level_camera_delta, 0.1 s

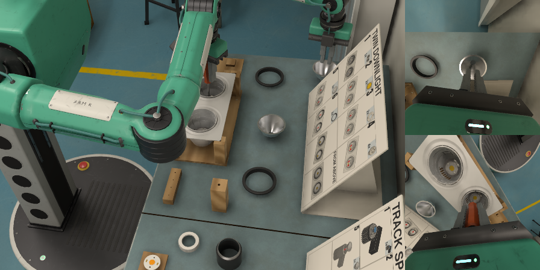R -46 923 1055, 0 100 -1, -79 1 62, 25. L 300 987 1173, 0 100 0, 93 0 -36, 9. Base. Camera 1868, -5 74 67, 100 6 0

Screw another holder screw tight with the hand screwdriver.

R501504500500528500475 L500500500500500500501 B500500500
